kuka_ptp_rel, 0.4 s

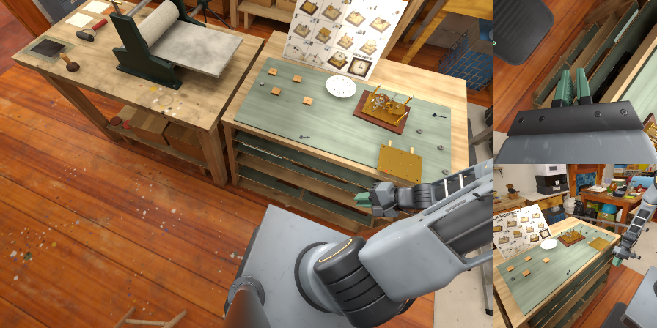R joints 35 41 126 43 45 -42, 340 -84 25, -2 59 -81, 53 69 50, 10. Torso joints 522. Base. Camera -3 191 729, 40 17 -90, 39 -92 0

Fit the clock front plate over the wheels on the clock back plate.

PTP_REL {A1 1.54, A2 8.32, A3 0.56, A4 36.83, A5 19.96, A6 -20.31}
GRIP(9.5)
